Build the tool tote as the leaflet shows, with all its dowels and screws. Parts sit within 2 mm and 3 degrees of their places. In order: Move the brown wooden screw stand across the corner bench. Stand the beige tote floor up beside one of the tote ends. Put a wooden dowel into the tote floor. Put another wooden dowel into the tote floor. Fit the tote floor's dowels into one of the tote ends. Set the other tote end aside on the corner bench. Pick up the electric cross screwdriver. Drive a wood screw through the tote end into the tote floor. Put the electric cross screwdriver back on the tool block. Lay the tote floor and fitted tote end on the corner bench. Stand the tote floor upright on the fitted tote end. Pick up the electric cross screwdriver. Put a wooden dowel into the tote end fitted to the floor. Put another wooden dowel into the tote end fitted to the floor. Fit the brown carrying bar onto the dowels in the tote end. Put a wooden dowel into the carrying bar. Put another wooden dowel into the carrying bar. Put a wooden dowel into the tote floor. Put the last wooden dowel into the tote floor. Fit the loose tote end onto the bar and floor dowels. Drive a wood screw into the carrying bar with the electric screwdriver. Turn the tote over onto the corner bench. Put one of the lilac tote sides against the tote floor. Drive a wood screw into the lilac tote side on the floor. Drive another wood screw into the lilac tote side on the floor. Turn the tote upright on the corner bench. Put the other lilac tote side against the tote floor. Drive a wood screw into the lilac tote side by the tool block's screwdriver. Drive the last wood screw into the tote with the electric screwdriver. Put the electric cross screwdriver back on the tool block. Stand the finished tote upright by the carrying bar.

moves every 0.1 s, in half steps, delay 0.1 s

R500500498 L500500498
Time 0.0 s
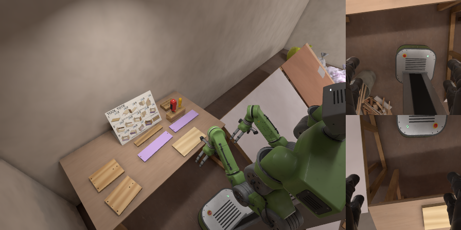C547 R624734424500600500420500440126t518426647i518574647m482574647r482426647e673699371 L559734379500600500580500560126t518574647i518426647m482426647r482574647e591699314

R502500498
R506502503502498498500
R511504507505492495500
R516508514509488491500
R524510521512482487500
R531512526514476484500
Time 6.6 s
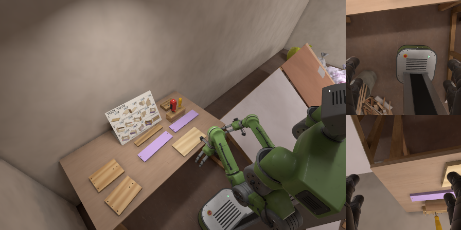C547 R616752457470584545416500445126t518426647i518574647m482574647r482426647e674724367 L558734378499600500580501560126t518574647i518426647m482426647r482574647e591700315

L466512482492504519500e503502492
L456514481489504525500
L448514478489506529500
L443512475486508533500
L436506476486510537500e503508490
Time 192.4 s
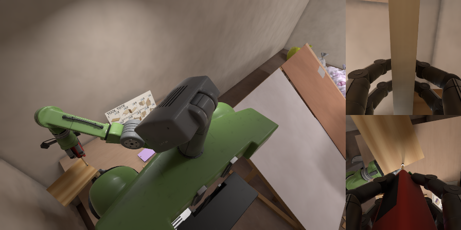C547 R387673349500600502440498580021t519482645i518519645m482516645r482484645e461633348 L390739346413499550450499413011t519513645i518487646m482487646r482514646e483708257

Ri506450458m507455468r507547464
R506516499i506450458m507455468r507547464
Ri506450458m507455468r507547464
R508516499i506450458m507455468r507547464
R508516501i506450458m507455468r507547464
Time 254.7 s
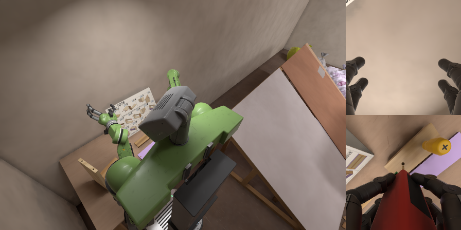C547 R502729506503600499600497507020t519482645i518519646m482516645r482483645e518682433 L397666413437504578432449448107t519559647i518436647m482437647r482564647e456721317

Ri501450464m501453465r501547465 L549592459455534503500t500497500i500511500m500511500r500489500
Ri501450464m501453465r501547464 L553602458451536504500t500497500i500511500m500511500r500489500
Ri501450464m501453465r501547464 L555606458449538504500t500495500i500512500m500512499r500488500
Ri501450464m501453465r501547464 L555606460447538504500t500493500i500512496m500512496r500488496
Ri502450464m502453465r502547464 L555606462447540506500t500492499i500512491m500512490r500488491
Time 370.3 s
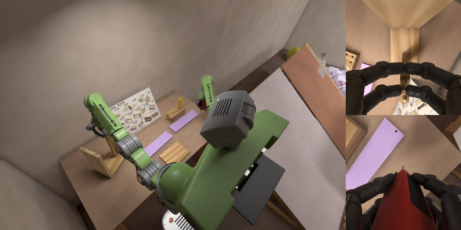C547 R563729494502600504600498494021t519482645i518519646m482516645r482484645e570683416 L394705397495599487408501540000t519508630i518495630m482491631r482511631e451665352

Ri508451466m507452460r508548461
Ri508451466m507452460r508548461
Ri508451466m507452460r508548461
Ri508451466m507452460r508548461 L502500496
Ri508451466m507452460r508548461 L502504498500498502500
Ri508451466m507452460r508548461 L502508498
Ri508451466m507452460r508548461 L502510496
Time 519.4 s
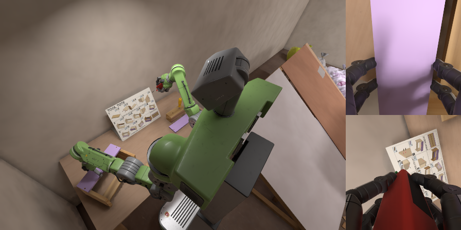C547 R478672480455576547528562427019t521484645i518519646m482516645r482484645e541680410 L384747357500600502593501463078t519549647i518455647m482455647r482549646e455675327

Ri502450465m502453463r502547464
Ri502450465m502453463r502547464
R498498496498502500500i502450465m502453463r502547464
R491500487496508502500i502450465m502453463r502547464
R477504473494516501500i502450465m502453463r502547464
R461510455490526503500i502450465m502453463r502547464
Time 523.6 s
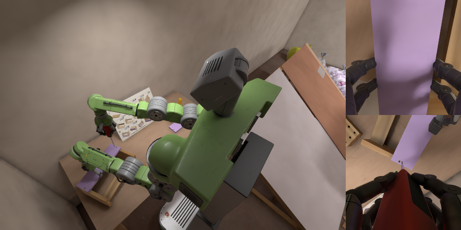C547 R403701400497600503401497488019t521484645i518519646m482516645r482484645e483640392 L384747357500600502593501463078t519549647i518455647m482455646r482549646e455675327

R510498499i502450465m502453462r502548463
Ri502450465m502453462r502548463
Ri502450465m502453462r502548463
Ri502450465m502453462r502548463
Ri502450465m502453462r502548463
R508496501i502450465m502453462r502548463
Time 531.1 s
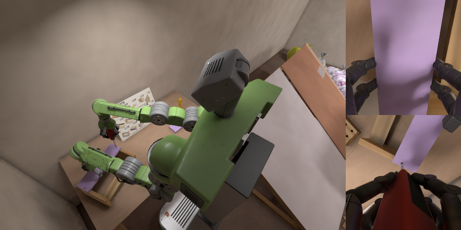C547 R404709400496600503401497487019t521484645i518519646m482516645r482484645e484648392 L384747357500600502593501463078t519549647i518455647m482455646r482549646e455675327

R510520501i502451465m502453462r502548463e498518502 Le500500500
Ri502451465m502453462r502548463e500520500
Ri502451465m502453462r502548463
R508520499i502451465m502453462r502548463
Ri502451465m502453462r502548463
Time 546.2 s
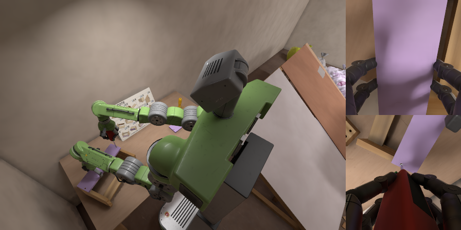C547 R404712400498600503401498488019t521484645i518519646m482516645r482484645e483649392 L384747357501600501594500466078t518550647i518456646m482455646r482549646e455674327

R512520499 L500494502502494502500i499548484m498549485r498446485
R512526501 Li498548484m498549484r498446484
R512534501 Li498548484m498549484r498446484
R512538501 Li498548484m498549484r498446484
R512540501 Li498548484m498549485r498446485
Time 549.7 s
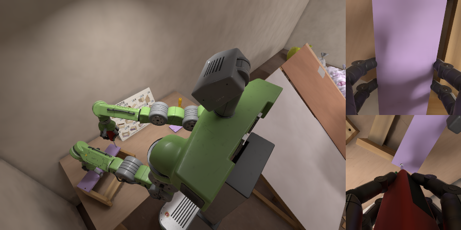C547 R404712400496600503401497486019t521484645i518519646m482516645r482484645e483649392 L384747357501600501594500465078t518550647i518456646m482455646r482549646e455674328

R504462500 L506496499502500502500i498548484m498549485r498446485e502500498
R504438498e496476500 L508496499i498548484m498549484r498446485
R508424499e494462501 L508498499500500500500i498548484m498549485r498446485
R510426499e492462501 L508498499i498548484m498549485r498446485
R508450501e492472501 Li498548484m498549484r498446484
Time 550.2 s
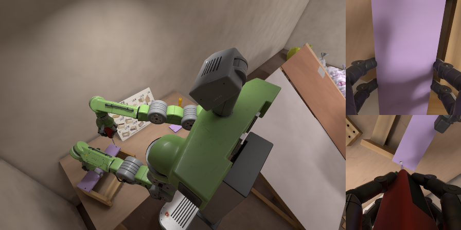C547 R403703400497600503401498488019t521484645i518519646m482516645r482484645e483645392 L384747357501600502593500465078t519549647i518455646m482455646r482549646e456673327

R508480501e492486501 Lt500466495i498549484m498549484r498446484
Re494494501 Li498549484m498549484r498446484
Li498549484m498549484r498446484
Li498549484m498549484r498446484
Li498549484m498549484r498446484
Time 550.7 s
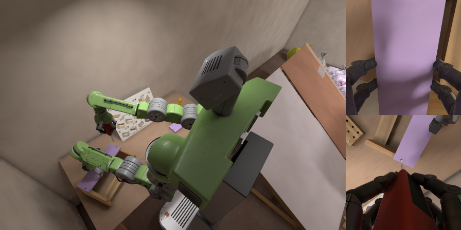C547 R403697400498600502401498488019t521484645i518519646m482516645r482484645e483642392 L384747357501600502594500465078t519549647i518455646m482455646r482549646e456673327

R510496499 Li498549484m498549484r498446484
Li498549484m498549484r498446484
Li498549484m498549484r498446484
Li498549484m498549484r498446484
Li498549484m498549484r498446484
Li498549484m498549484r498446484
R514498500 L508498499t500482499i499526496m499527496r499471497
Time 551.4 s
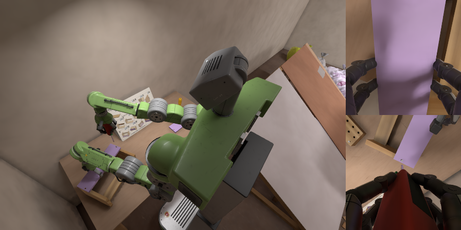C547 R404697400498600503401498488019t521484645i518519646m482516645r482484645e483643392 L384747357501600502594500465078t519549647i518455646m482455646r482549646e456673327

R527504497500498500500 Lt500501500i500500501m500500501r500500501
R547514491500496500500 Li500499500m500499500r500501500
R570524486500492500500 Lt500502500i500499500m500499500r500502500
R589532482500490500500 Lt500502500i500499500m500499500r500502500
R601536482500488498500 L506496499t500503500i500499500m500499500r500502500
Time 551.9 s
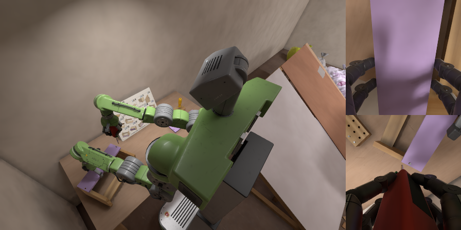C547 R411700399497600503401497485019t521484645i518519646m482516645r482484645e490651391 L384747357500600502594500465083t519551647i518452646m482451647r482551647e456673327

R607540482500488498500 L506488499t500507500i500490500m500491500r500508500
R607544480500488498500 L504474500t500508500i500486500m500487500r500509500
R603550480498488496500 L504460500t500505500r500506500
R601556482498488496500 L504450500i500496500m500496500e500490502
R595566481500488496500e547530497 L502452498i500501500e500498502
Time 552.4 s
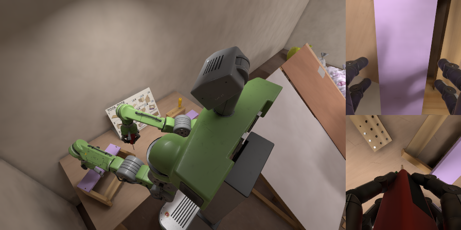C547 R440712394496600502404497474019t521484645i518519646m482516645r482484645e515668388 L385741357500600502593500464105t519559647i518438647m482439647r482559647e456671327

R589576480500488498500e541516495 L502462500e498500502
R579578481500488500500 L502478500m500501500e498498502
R572580484500490502500 L502492500
R556564488500492500500
R537542492
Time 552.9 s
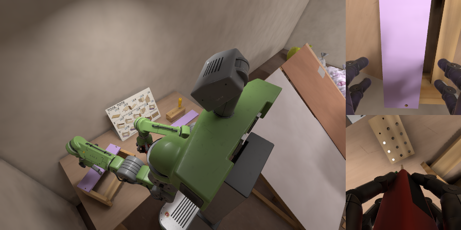C547 R459732389496600502407497464019t521484645i518519646m482516645r482484645e537680386 L385734357500600502593500464104t519559647i518440647m482440647r482559647e456671327

R523526497498498498500
hold
hold
Re496532500
R504496498
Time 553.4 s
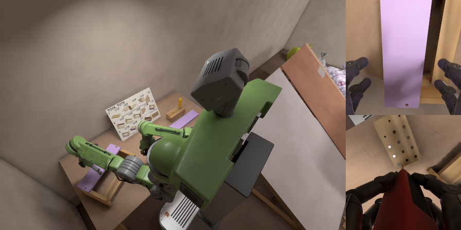C547 R463737389498600502407498463019t521484645i518519646m482516645r482484645e542683386 L385734357501600502593500464104t519559647i518440647m482440647r482559647e456671327

hold
hold
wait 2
R498498500
R496498500
hold
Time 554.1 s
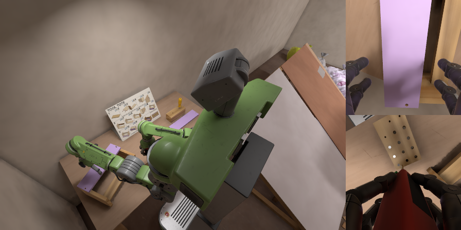C547 R463737388498600502407498463019t521484645i518519646m482516645r482484645e541685386 L385734357500600502593500464104t519559647i518440647m482440647r482559647e456671327

hold
R506498501
R512500503502500502500
R517502506
R519504506502498502500
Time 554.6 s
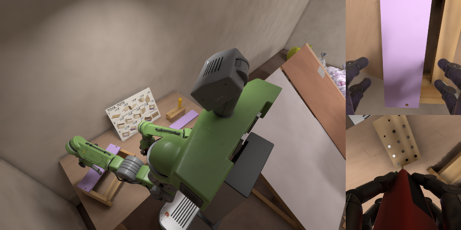C547 R463737389497600502407498463019t521484645i518519646m482516645r482484645e542685386 L385734357501600502593500464104t519559647i518440647m482440647r482559647e456671327

R517504506
R514502504
hold
hold
hold
R500504500 L504498498
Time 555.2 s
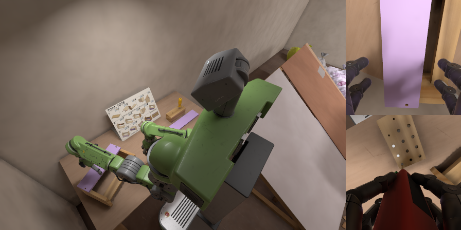C547 R466738390496600503407498462019t521484645i518519646m482516645r482484645e545686386 L385734357500600502593500464104t519559647i518440647m482440647r482559647e456671327

R498510502500502498500
R500512502
R502508500500500500500
R504508500
hold
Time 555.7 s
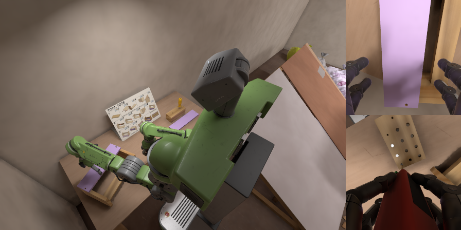C547 R465740390497600503407498463019t521484645i518519646m482516645r482484645e544686386 L385734357500600502593500464104t519559647i518440647m482440647r482559647e456671327

hold
hold
hold
R504492500
R506482499
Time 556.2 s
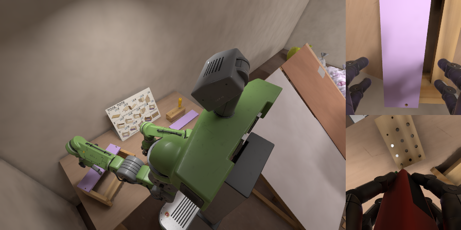C547 R465740390497600503407498463019t521484645i518519646m482516645r482484645e544686386 L385734357500600502593500464104t519559647i518440647m482440647r482559647e456671327

R504466498
R502458498
R502452500
R504450500
R504452500
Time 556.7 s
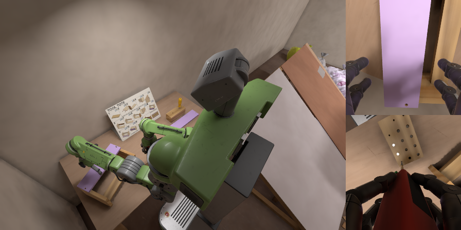C547 R465731390497600503407498463019t521484645i518519646m482516645r482484645e544683386 L385734357500600502593500464104t519559647i518440647m482440647r482559647e456671327

R502458500
R502472500
hold
hold
hold
R498490500502494502500
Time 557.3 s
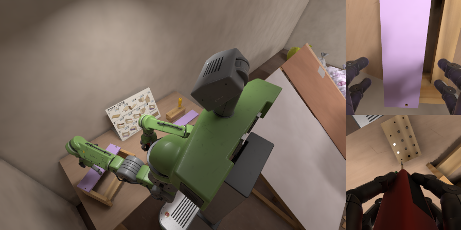C547 R465725390497600503407498463019t521484645i518519646m482516645r482484645e543679386 L385734357500600502593500464104t519559647i518440647m482440647r482559647e456671327

R490482501505488507500
R475470505509478511500
R465460508512468516500
R457454509516460518500t497533480r500547465
R453454509518456516500
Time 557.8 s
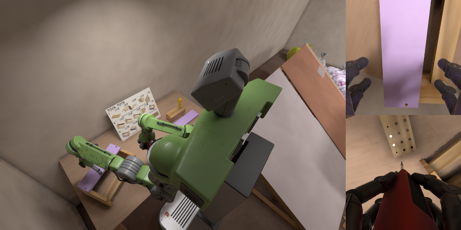C547 R460720391489599507414495449019t521484645i518519646m482516645r482484645e541680386 L385734357500600502593500464104t519559647i518440647m482440647r482559647e456671327

R451456508520454514500
R448458510521454511500
R450460510519454508500
R450460510518452504500
R450462510518450500500
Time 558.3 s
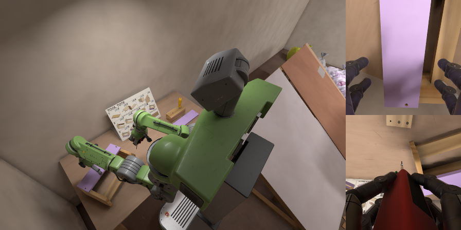C547 R446709394474595516442498419019t521484645i518519646m482516645r482484645e533681385 L385734357500600502593500464104t519559647i518440647m482440647r482559647e456671327

R450462510517450496500
R450464512513450493500
R450464512511450491500
R452464513510450487500
R454466511508450485500
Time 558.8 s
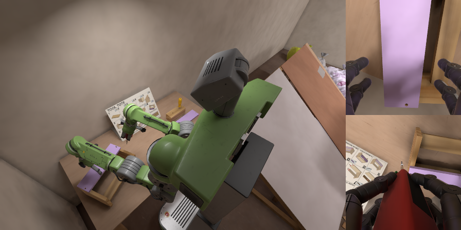C547 R433701396471594516479510403019t521484645i518519646m482516645r482484645e519676386 L385734357500600502593500464104t519559647i518440647m482440647r482559647e457671327

R457466509504450484500
R457468509502450484500 L504496500500502502500
R458468511500450482500 L506484501
R458472511498450482500 L508466501498504502500
R460472511496450483500 L512436501496508504500
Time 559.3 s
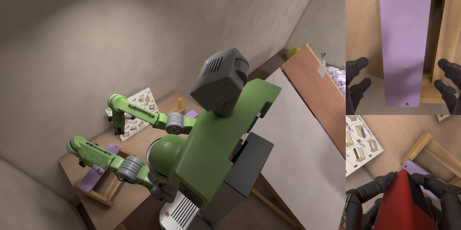C547 R419693399481598508531514406019t521484645i518519646m482516645r482484645e503663389 L385733357499600502593501464104t519559647i518440647m482440647r482559647e457671327

R461474509494452483500 L516410502493512505500
R465476510492456483500 L522392503491518509500
R469478508494460485500 L530390503489526511500
R479484506495470491500 L538402504486534514500
R488488503496480496500 L546420505482542518500
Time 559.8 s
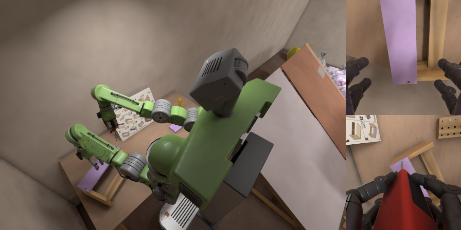C547 R409688401497600498567501426018t521484645i518519646m482516645r482484645e486644394 L388711357492600496587505451104t519559647i518440647m482440647r482559647e462663327

L554440504478548520500
R504494500 L556454505476552517500
L558470505474556515500
L560480505476560515500
L560490505479562512500
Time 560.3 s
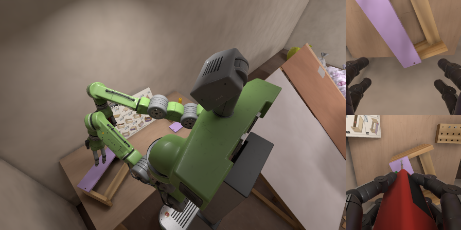C547 R407687402499600496574498433018t521484645i518519646m482516645r482484645e483640395 L400696358472595486558505418104t519559647i518440647m482440647r482559647e475670327

L560498503479562510500
L560506503481560506500
L562512503485562504500
L560518503490562501500
L558526503494562499500
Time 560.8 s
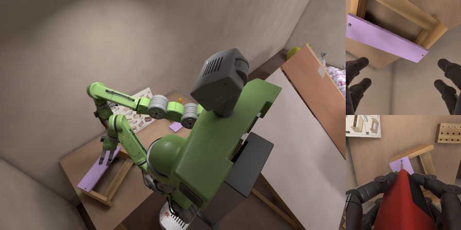C547 R407687401499600496574498432018t521484645i518519646m482516645r482484645e483640395 L412696359458590490512495401104t519559647i518440647m482440647r482559647e488680319

L558536503498562498500
L558546501502562498500
L554560500504558498500
L548574500506552499500
L538586500506542499500
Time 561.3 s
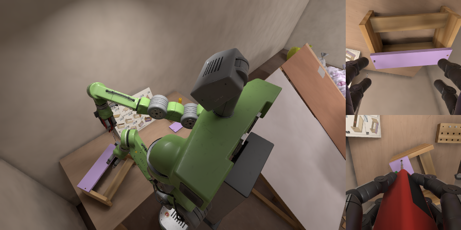C547 R407687401499600496574498432018t521484645i518519646m482516645r482484645e483640395 L428707361458590515453493412104t519559647i518440647m482440647r482559647e502691307

L530586502504532498500
L522568501504520500500
L514544500502512500500
L508522501
hold
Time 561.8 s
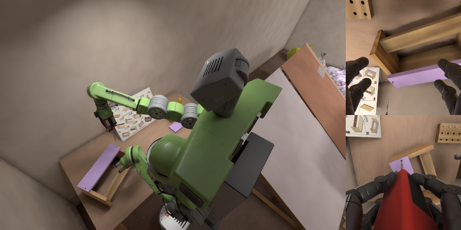C547 R407687402499600496574498432018t521484645i518519646m482516645r482484645e483640395 L434725361464589528432496427104t519559647i518440647m482440647r482559647e512698298

Le493524505
L504498498
hold
hold
hold
hold
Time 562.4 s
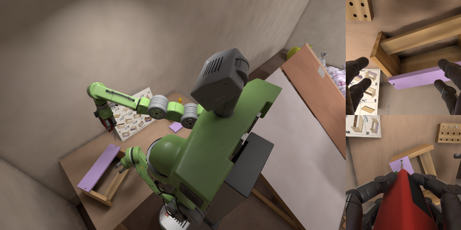C547 R407687401499600496574498432018t521484645i518519646m482516645r482484645e483640395 L434726361465589528432496427104t519559647i518440647m482440647r482559647e512699298

L504498500
R508494501
L504498500
hold
R504496498
hold
L504496500
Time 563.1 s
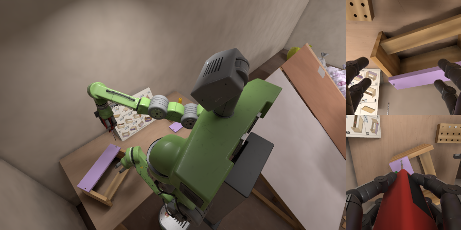C547 R407687401499600496574498432018t521484645i518519646m482516645r482484645e483640395 L435726361465589528432496427104t519559647i518440647m482440647r482559647e512699298

R504492500 L504494500
R506490501 L504494500
hold
hold
R504496500
L502498500
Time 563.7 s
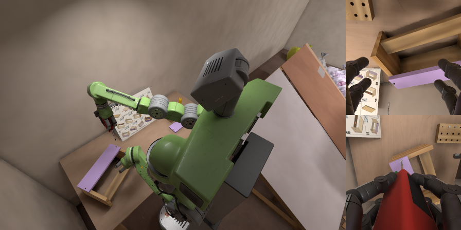C547 R407686401499600496574498432018t521484645i518519646m482516645r482484645e483640395 L435725361465589528432496427104t519559647i518440647m482440647r482559647e512699298

Ri501450464m501454465r501547464
B500501502
B501508512
B504520529
B506532547
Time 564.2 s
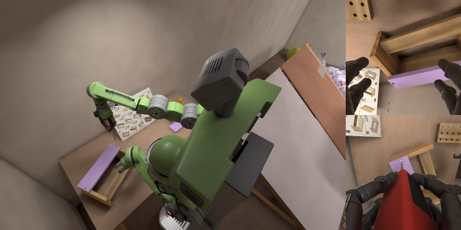C547 R406686400499600496574498433018t521484645i518519646m482516645r482484645e482639394 L434725360464589528433496426104t519559647i518440647m482440647r482559647e512699297

B508541560
B508545566
B508544564
B507538556
B506529543
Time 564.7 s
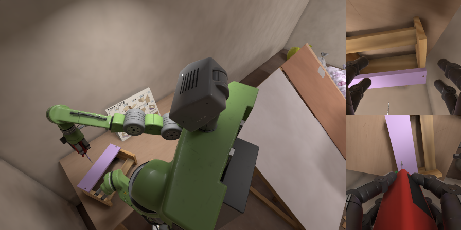C547 R379687355500600496586498450018t521484645i518519646m482516645r482484645e456639366 L415726322460589520449497414104t519559647i518440647m482440647r482559647e505699278

B503516525
hold
hold
hold
hold
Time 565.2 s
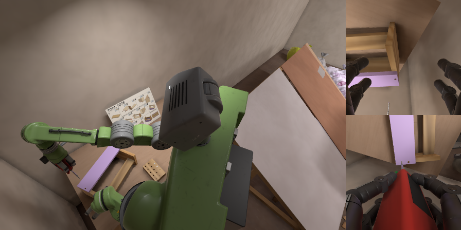C547 R374686337500600496590498457018t521484645i518519646m482516645r482484645e448640354 L412725307458589517456496410104t519559647i518440647m482440647r482559647e504699269

L497502492502500500500
hold
hold
hold
hold
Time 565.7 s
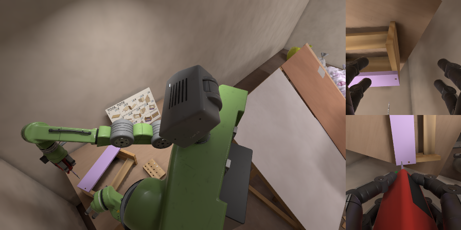C547 R373686337500600496590498457018t521484645i518519646m482516645r482484645e448639353 L411726307458589517456497410104t519559647i518440647m482440647r482559647e504699269

hold
R506508499 Le502488500
R508524487500498500500
R511544477500496500500
R515558476500494500500
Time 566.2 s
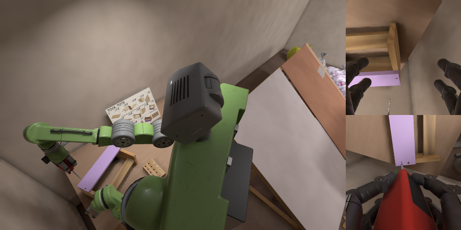C547 R374687337500600496590498457018t521484645i518519646m482516645r482484645e448641353 L411725308458589517456496410104t519559647i518440647m482440647r482559647e505697269

R512550479500494502500
R512534487
R506514497
R506502501
hold
